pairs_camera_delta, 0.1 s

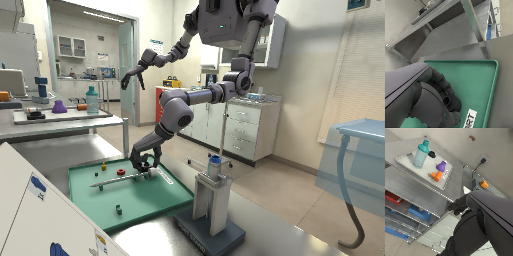R -350 -241 1158, -7 96 26, -82 9 -57, 96, tips 15 -12 123, 26 105 124, 5 106 125, -16 106 122, -40 102 103. L -156 132 660, -7 96 26, 99 9 -8, 31, tips 15 -23 125, 22 -70 126, 5 -68 126, -11 -40 66, -27 -38 59. Base. Camera 327, 7 -96 -26

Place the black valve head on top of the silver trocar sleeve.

L: position x=+0 y=+0 z=+0 grip=-16 thumb thumb_x=+0 thumb_y=-3 thumb_z=-1 index index_x=-1 index_y=+4 index_z=+0 middle middle_x=+0 middle_y=+3 middle_z=+0 ring ring_x=+0 ring_y=+0 ring_z=+0 little little_x=+0 little_y=+0 little_z=+0
